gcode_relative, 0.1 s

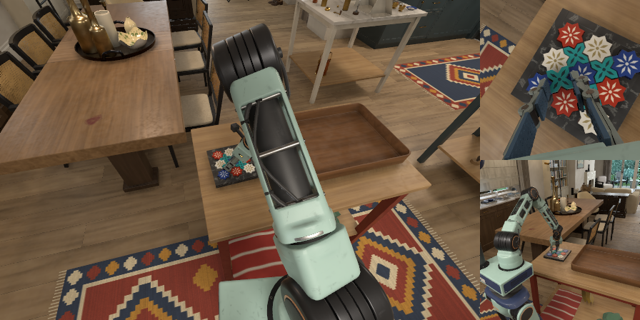R 574 121 63, 26 39 -88, 84 -55 0, 37. Base. Camera -3 129 762, 64 -5 -76, -8 -100 0

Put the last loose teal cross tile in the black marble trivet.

G91 G1 X-0.5 Y-0.3 Z-1.1 A0.2 B0.0 C0.3 S27.5
